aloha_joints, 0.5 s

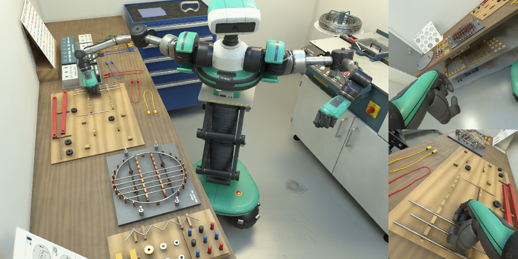R joints 91 120 -103 61 126 -88 -91, 81 -699 12, -28 8 -96, 83 52 -20, 4, tips 18 33 106, 18 61 108, 6 43 74, -10 40 66, -22 39 59. L joints 89 106 -67 110 122 -75 -42, 371 420 195, 1 0 -100, -68 73 -1, 5, tips 18 -32 106, 18 -61 108, 6 -44 74, -10 -41 66, -22 -39 59. Torso joints 249. Base. Camera 1446 130 965, -76 -16 -63, -22 98 1
[1.548, 1.857, -1.163, 1.927, 2.137, -1.314, -0.735, 0.05, 0.018, -0.032, 0.106, 0.018, -0.061, 0.108, 0.006, -0.044, 0.074, -0.010, -0.041, 0.066, -0.022, -0.039, 0.059, 1.594, 2.093, -1.803, 1.070, 2.208, -1.531, -1.587, 0.04, 0.018, 0.033, 0.106, 0.018, 0.061, 0.108, 0.006, 0.043, 0.074, -0.010, 0.040, 0.066, -0.022, 0.039, 0.059, 0.249, 0.000, 0.000, 0.000]

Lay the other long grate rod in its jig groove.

[1.548, 1.857, -1.163, 1.927, 2.137, -1.314, -0.734, 0.06, 0.018, -0.032, 0.106, 0.018, -0.061, 0.108, 0.006, -0.043, 0.074, -0.010, -0.040, 0.065, -0.021, -0.040, 0.058, 1.594, 2.094, -1.802, 1.070, 2.208, -1.531, -1.587, 0.00, 0.018, 0.038, 0.107, 0.020, 0.052, 0.108, 0.006, 0.044, 0.073, -0.010, 0.040, 0.066, -0.021, 0.039, 0.059, 0.249, 0.000, 0.000, 0.000]
